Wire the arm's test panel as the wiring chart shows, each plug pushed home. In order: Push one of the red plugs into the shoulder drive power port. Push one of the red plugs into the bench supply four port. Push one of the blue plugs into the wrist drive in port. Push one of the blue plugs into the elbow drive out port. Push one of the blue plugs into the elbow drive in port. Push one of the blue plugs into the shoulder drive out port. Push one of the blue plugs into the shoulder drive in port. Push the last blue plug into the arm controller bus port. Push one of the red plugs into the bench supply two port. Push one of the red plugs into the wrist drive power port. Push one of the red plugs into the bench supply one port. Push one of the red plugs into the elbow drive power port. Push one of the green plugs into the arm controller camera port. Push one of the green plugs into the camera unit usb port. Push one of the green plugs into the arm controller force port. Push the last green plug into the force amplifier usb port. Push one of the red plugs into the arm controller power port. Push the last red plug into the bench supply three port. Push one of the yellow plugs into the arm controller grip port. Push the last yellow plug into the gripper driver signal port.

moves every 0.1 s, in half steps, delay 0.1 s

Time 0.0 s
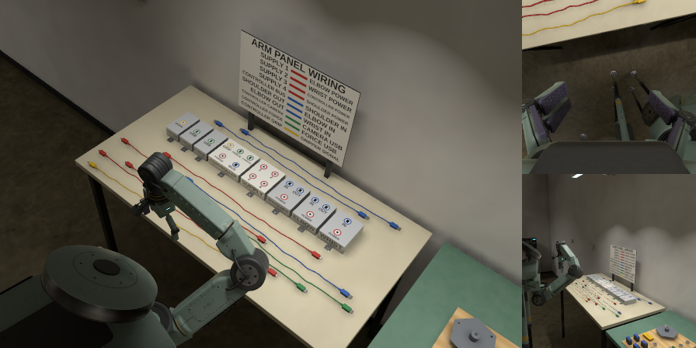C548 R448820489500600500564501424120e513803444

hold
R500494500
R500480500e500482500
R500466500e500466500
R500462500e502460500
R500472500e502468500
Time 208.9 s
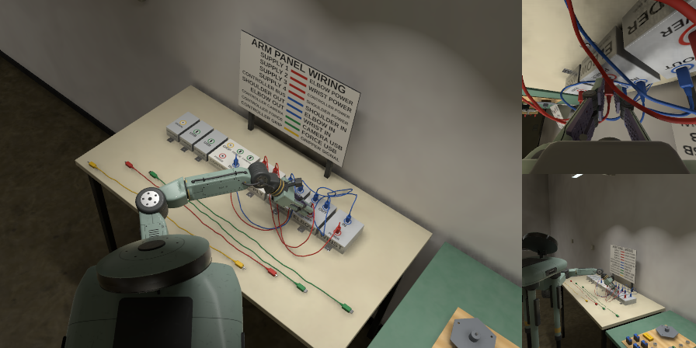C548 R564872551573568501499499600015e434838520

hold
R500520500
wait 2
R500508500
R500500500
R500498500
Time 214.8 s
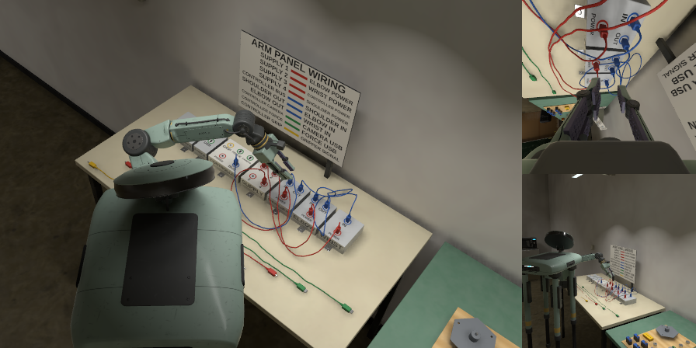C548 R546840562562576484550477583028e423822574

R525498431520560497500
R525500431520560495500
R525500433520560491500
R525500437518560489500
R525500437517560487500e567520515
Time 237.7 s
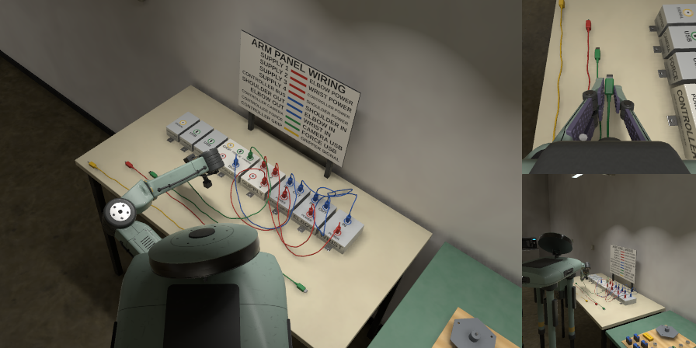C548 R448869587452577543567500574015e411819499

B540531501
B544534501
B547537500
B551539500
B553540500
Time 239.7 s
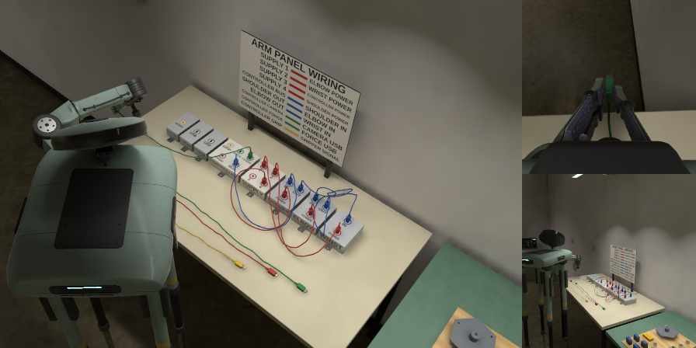C548 R374869672452577542566500575015e339819581

hold
hold
hold
hold
hold
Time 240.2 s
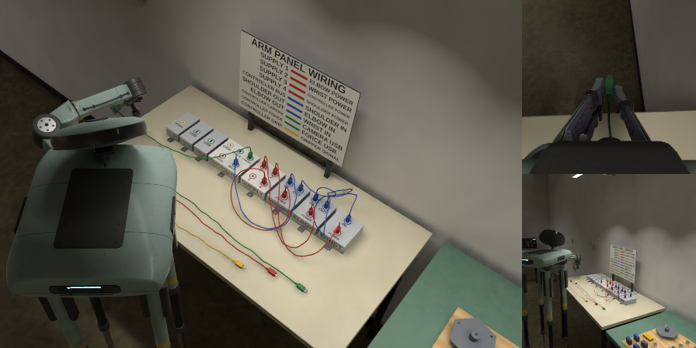C548 R374869671452577543566500575015e340819581

R500472494
R501444486500500498500
R515424475496500490500e501470482
R531418469491500480500e503470484
R552420462486500467500e504482492
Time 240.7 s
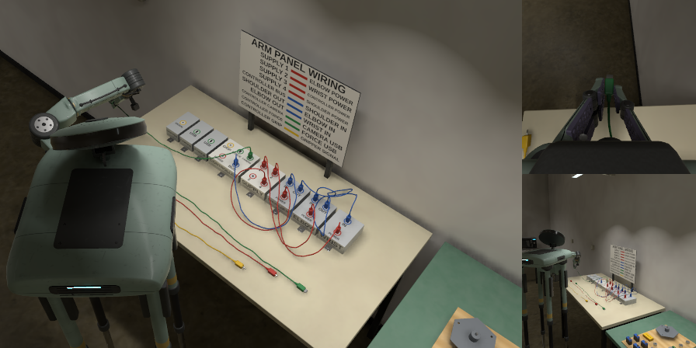C548 R377854667458581541567497575015e340814578

R572426459484502455500e504494502
R588440460480504447500e505508514
R594456464475506443500e507520524
R599468469471510443500
R605476473467512443500
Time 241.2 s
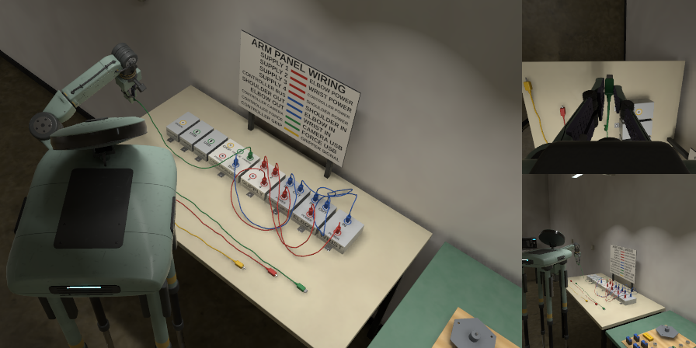C548 R400839656504597523564480574015e342817582

R607488479460512448500
R609498485454510452500e547538568
R616508489450510458500e559540571
R614516493448508462500e567548573
R610530497449506468500e571556569
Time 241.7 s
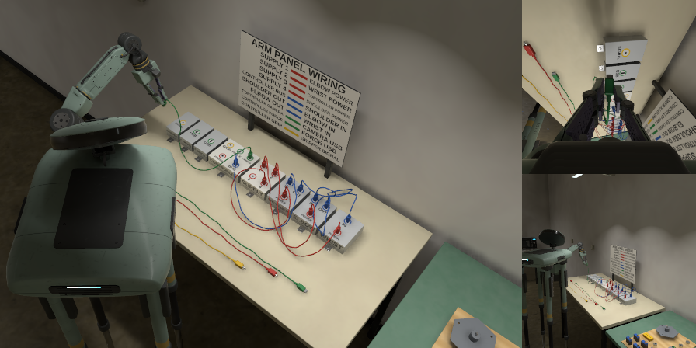C548 R430838652544587480563486576015e356828601

R606544501451504472500e567562557
R590556504461502476500
R572560507471500481500
R552562510481500489500
R537562510492500494500
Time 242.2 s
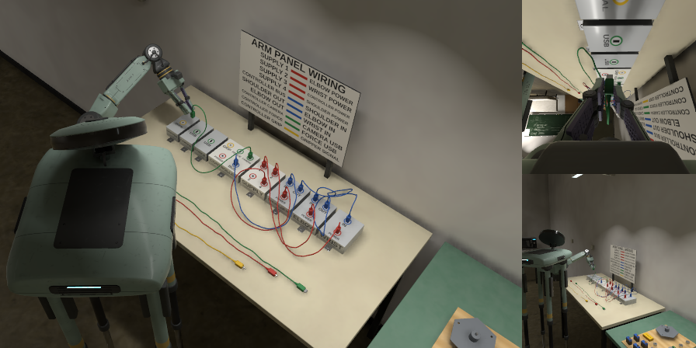C548 R453853654558566452564500577015e370844612

R520552507
R510540506
R504522504500500500500
hold
hold
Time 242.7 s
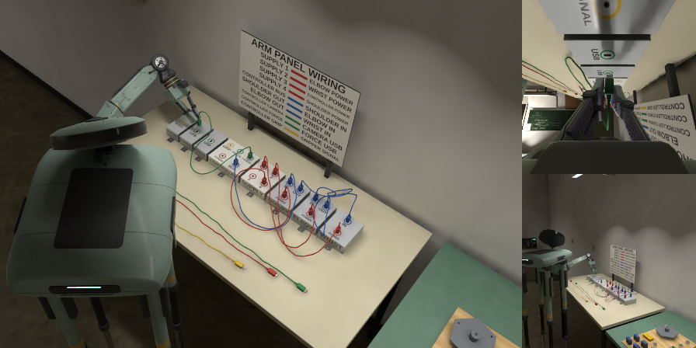C548 R456862655559564451564500577015e372850613

hold
hold
hold
hold
hold
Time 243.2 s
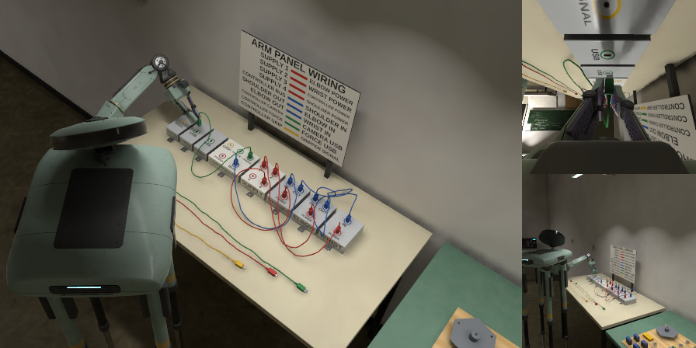C548 R456862655559564451564500577015e372850613

R490518504e492502496
R482534509
R486534507
R494528502
R498522500
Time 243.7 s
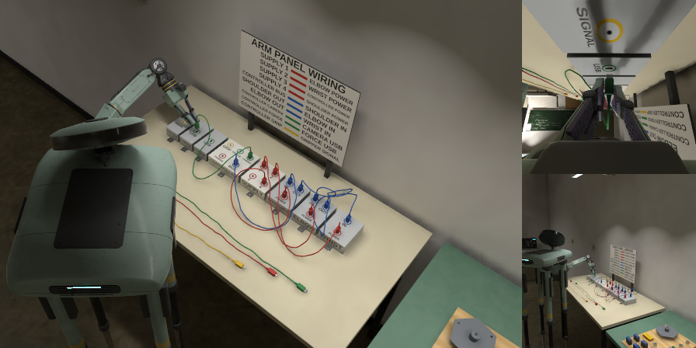C548 R453868656559564451564500577015e370853612

R500518500
R500514500
R500516500
R500520502
R502524502
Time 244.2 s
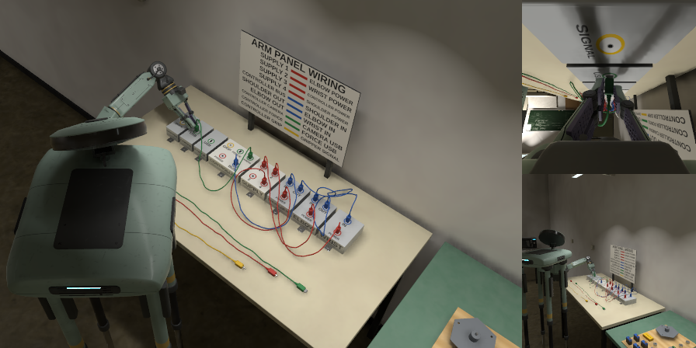C548 R453871656560563451564499577015e370855612

R502528500
R502526500
R502526498
hold
hold
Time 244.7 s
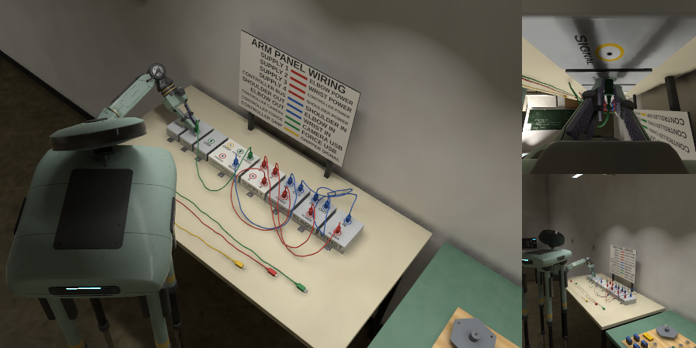C548 R453873656561562451563499577015e370856612

R504510498
R504498498
R502496498
hold
hold
R502502498
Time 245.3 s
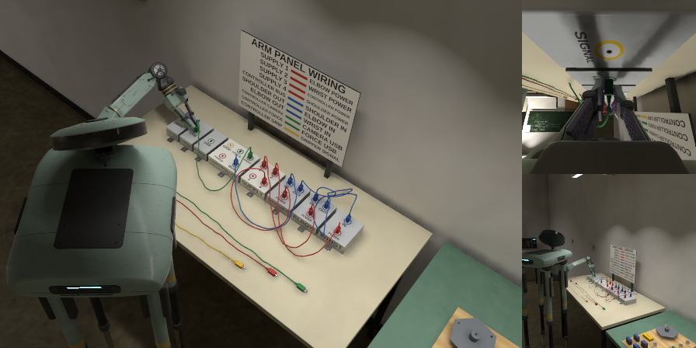C548 R453873656559565452563500577015e370855612

R500506498500500500513
hold
R500504500498500500500
hold
R500496502
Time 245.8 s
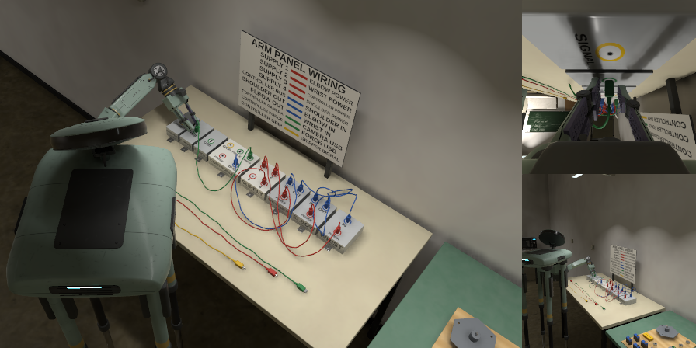C548 R453873656559564451563500577028e370856612

R492474506e500480500
R482446511e502462502
R474426511
R472420509
R472420499
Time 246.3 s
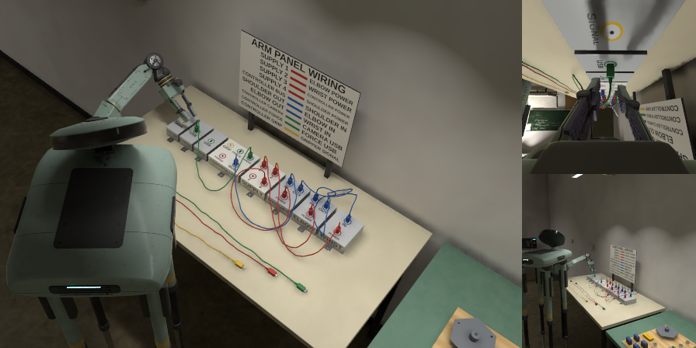C548 R448859659559564451563500577028e371847613

R473418489e494454494
R479430479e485464489
R485446475e483474489
R493472484
hold
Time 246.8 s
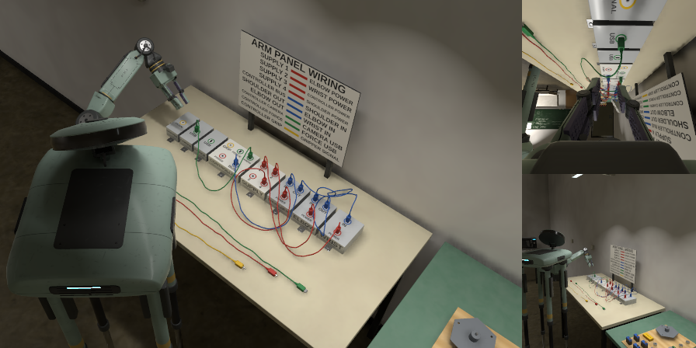C548 R443842654559565452563500577028e368838611

R500500500
hold
B499499500
B496496500
B491489500
B484481500
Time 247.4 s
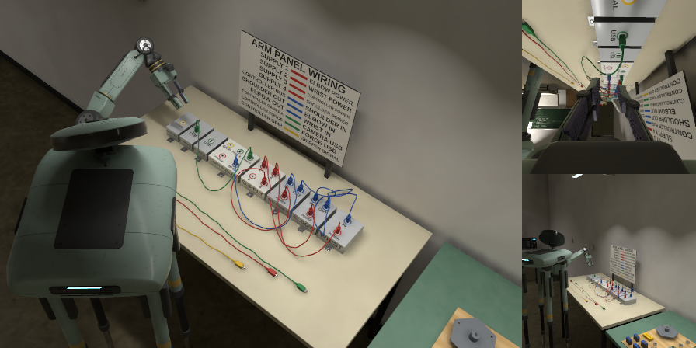C548 R444842653559564451563500577028e370838609

B478474500
B473468500
B470464500
B468463500
B468463500
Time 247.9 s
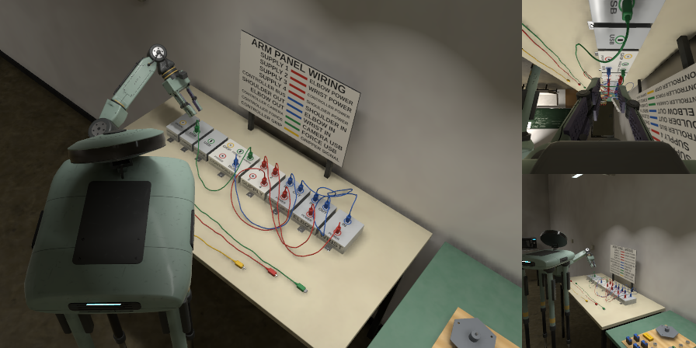C548 R462842640559564451563500577028e388838595

B469463500
B472466500
B476471500
B481477500
B487484500
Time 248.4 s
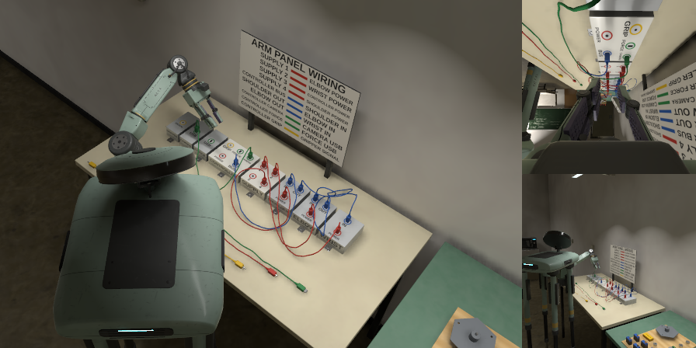C548 R481842626559564451563500577028e406838582

B494493500
hold
hold
hold
hold
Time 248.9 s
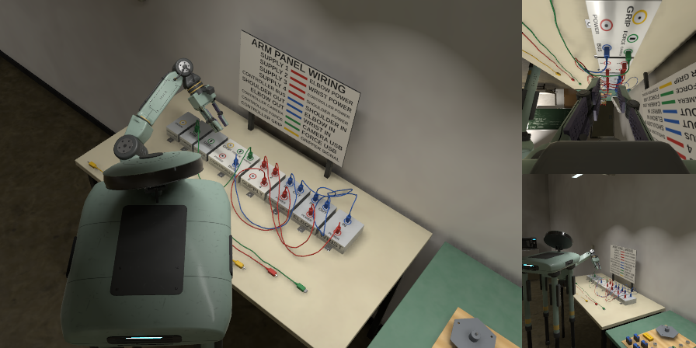C548 R483842624559564451563500577028e408838581

hold
hold
R474498493
R447496484504500502500
R427496477517500515500
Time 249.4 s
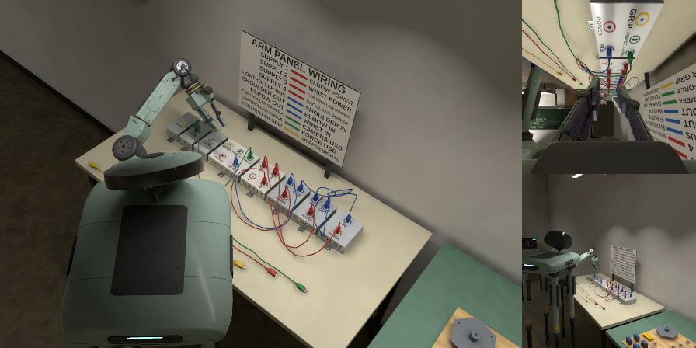C548 R478842622559565452563500577028e404839578

R419498472531500529500e436452451
R420498468542498538500e429422431
R424500467546498544500e432418419
R429504469548498546500
R435508471546498544500
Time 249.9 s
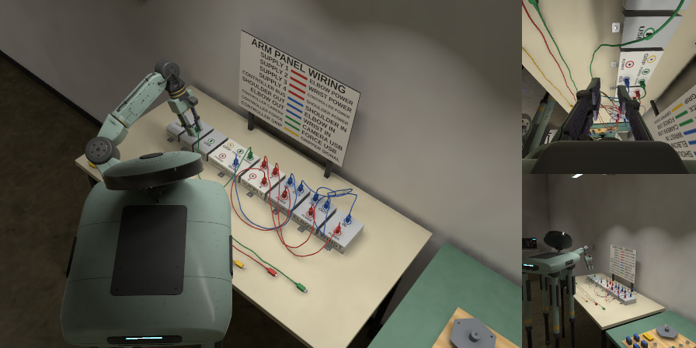C548 R457842614531594484563492577028e386822560

R435512471546496546500
R437514469544494548500
R437520469540494550500
R432530467536494552500e475474439
R430544467534496552500e479480445
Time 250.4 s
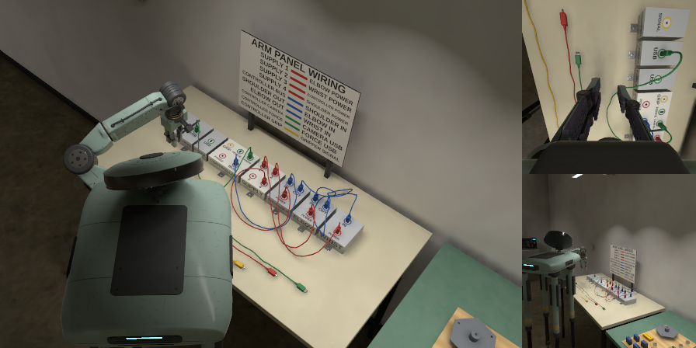C548 R439847605485596525564490576028e376812541

R431556469530496553500e486478449
R441566473524496547500e494480464
R453574478518498537500e499488484
R467572485509500522500e498502496
R482564491500500508500
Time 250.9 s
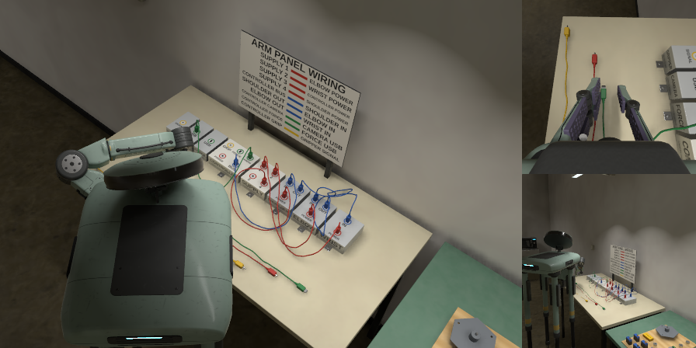C548 R424865599452576543565499576028e374809532

R490556494
R496542498
R500522498
hold
hold
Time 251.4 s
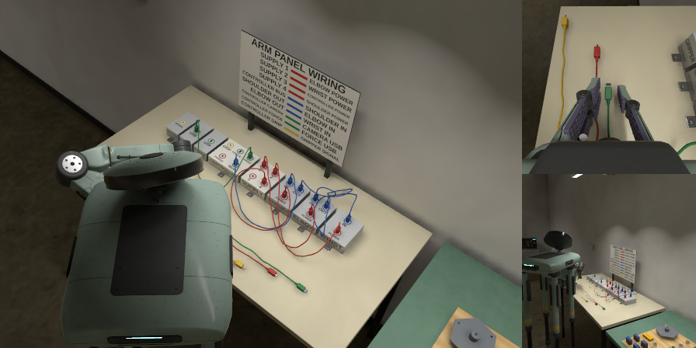C548 R423874598451576542565500576028e373813534

R500500500
R500504500
R502522498
R502538496e501510512
R502544496e501510512
R502540498
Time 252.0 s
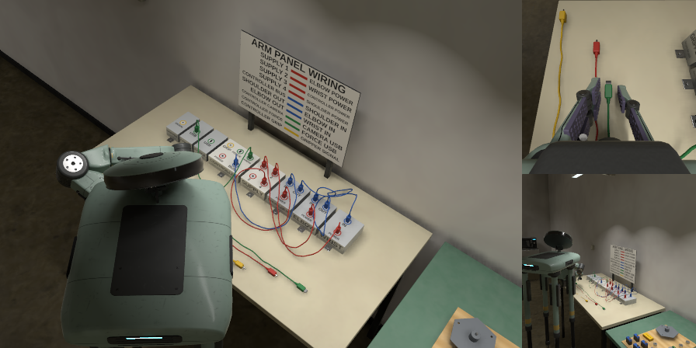C548 R423880598451576542564500576028e373815536

R502530500
R500520500
R500510500
R500504500
R500504500500500500472
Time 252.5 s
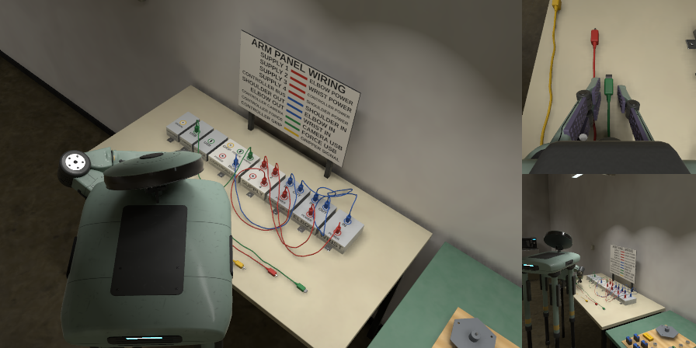C548 R423886598451576542565500576028e373817538

hold
hold
hold
hold
hold
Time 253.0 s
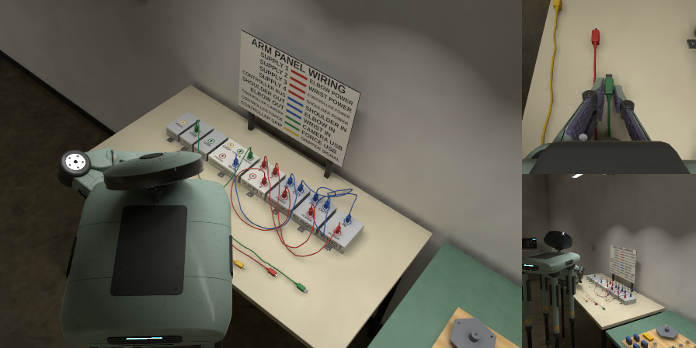C548 R423886597450576542564500576015e373817538

hold
hold
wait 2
R502474502
R506442504498502496500
R514416505492500492500e503470480
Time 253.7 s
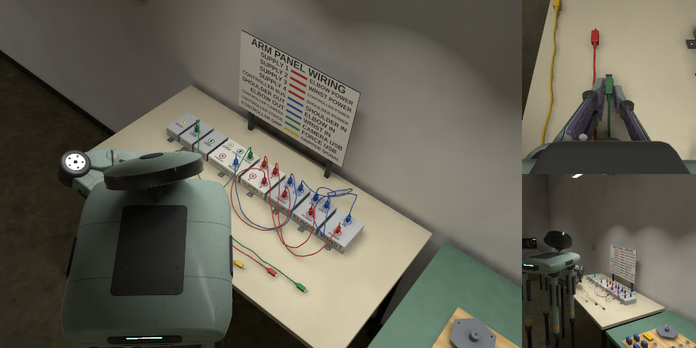C548 R424882598451576542565500576015e372815536

R525402511487500485500e507470486
R541394520479500475500
R555398526472500465500
R574406533466498459500
R586418538462500456500
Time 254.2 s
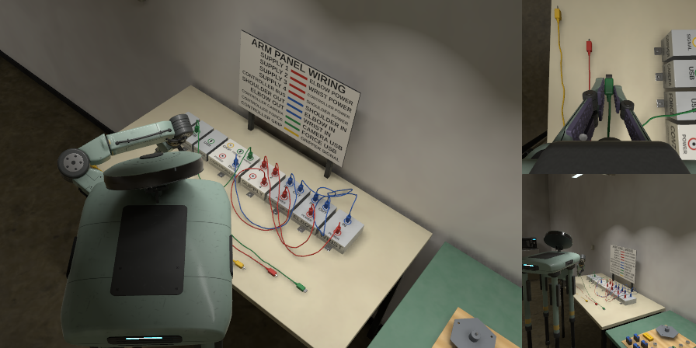C548 R434855602471592526565499576015e377811541

R596434542460500454500e554504582
R600448544460500450500e560514585
R606460545458500448500e564528589
R610472547458500448500e570540589
R610488545460498452500e572550583
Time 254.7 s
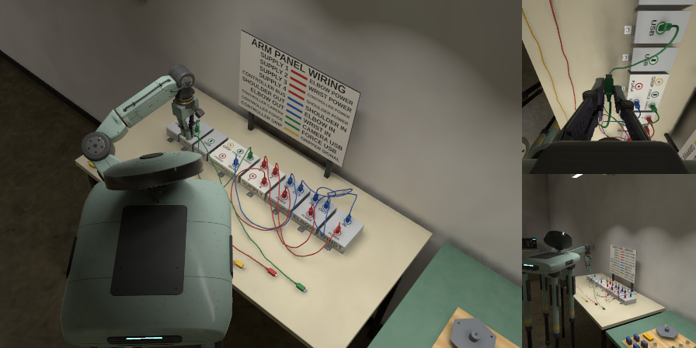C548 R461840614515598488564500577015e395816565

R612500545462498452500e574560579
R612516545464500456500e573564567
R610532543466500459500e575570561
R596550538472498465500e562574549
R577564529479498473500e546570534
